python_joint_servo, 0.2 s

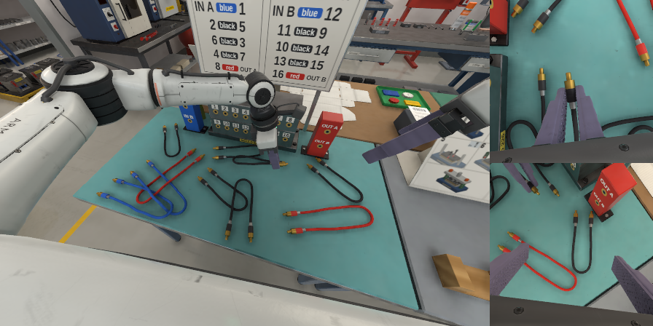R joints 101 67 -77 115 101 -89 9, 446 -253 1106, 26 23 -94, 67 -75 0, 128. L joints 90 17 -98 83 96 -66 -21, 495 -30 928, 2 -29 -96, -100 -6 -1, 15. Torso joints 395. Base. Head 10 52. Camera 144 13 1357, 61 11 -79, 17 -98 0
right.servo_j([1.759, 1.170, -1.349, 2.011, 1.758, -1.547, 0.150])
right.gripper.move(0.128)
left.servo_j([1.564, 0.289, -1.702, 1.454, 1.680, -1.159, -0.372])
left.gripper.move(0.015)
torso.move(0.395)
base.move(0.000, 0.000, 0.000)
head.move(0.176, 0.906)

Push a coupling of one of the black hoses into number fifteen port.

left.servo_j([1.600, 0.310, -1.706, 1.532, 1.643, -1.153, -0.154])
left.gripper.move(0.000)
head.move(0.175, 0.905)
